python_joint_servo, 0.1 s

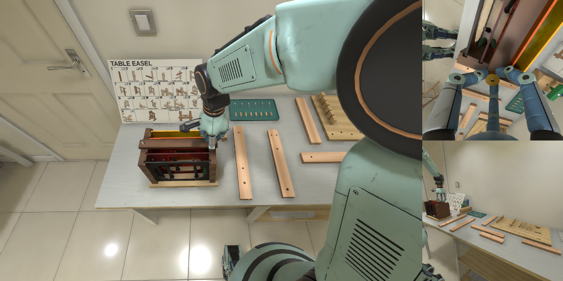R joints -30 16 111 -3 47 33, 375 224 228, -1 1 -100, 100 -2 -1, 19, tips 0 -17 146, 16 5 146, -15 12 146. Torso joints 302. Base. Camera 40 213 742, 54 3 -84, 5 -100 0
arm.servo_j([-0.526, 0.283, 1.944, -0.045, 0.829, 0.578])
arm.gripper.move(0.019)
arm.move_thumb(0.000, -0.017, 0.146)
arm.move_index(0.016, 0.005, 0.146)
arm.move_middle(-0.015, 0.012, 0.146)
torso.move(0.302)
base.move(0.000, 0.000, 0.000)

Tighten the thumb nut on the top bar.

arm.servo_j([-0.525, 0.282, 1.945, -0.044, 0.828, 0.570])
arm.gripper.move(0.004)
arm.move_thumb(0.001, -0.003, 0.139)
arm.move_index(-0.006, 0.008, 0.136)
arm.move_middle(-0.003, -0.010, 0.135)
